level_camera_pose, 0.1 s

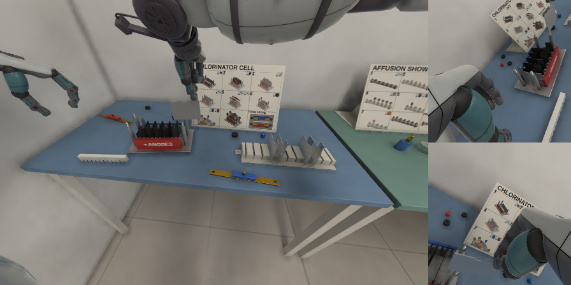R -66 180 458, 1 100 10, 25 -10 96, 0, tips 21 51 152, 25 66 155, 9 56 79. L -507 212 431, 0 100 0, -60 0 -80, 50, tips 22 -23 153, 30 -93 154, 6 -93 154. Camera 417, 0 65 76, 100 0 0
R484545364501600510525490596000t500500500i500500500m500500500 L373553358500600500440500420050t500500500i500500500m500500500

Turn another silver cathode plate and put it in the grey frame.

R478545366499599511509490599000t505530486i506468484 Li500501500
